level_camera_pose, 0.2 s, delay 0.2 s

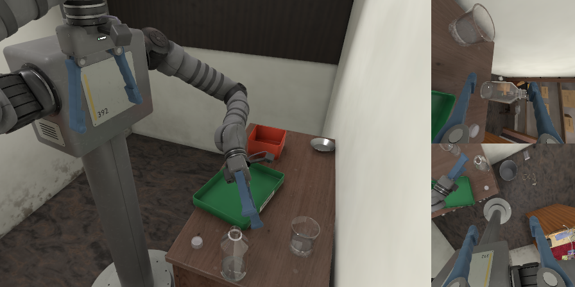R -206 261 507, 0 100 0, -54 0 -84, 124. L 96 575 520, 20 41 -89, -26 -85 -45, 124. Camera 695, 0 55 83, 100 0 0
R448565377500600500446500416124 L524644380520541411474415455124

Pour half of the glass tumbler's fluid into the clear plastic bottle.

L531649387540554426443452434124
